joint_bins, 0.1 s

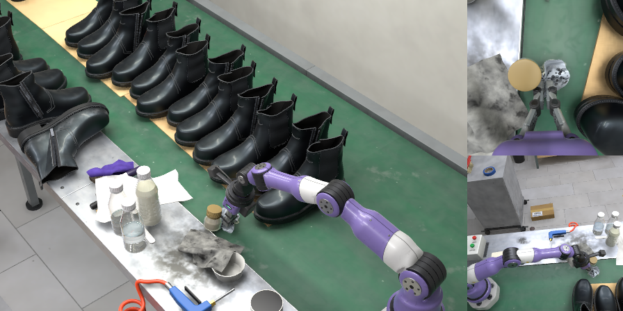R joints 35 64 48 0 48 0, 432 -306 13, 28 -20 -94, -58 -81 0, 1. Camera 211 1052 1402, 11 -75 -65, -99 -11 -4

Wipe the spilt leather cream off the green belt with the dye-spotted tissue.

129 132 121 128 131 128 0
